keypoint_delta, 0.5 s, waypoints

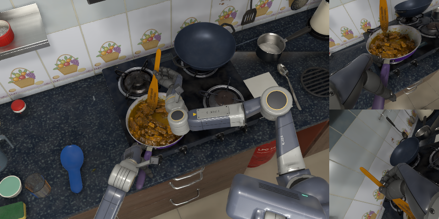R -47 971 768, -73 8 68, 68 19 71, 0, tips 16 38 124, 22 54 126, 4 51 126, -12 48 120, -27 48 109. L -93 1162 502, 36 93 10, 27 0 -96, 94, tips 15 8 124, 24 -102 125, 6 -101 125, -10 -40 66, -21 -39 59. Base. Camera 1351, -2 85 53, 100 2 0

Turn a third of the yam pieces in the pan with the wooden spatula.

R555506517487473482485466486t501528487i498483492m500494497r501496498l499499500 L500500500500500504502500496t500500500i500500500m500500500r500500500l500500500 B500500500
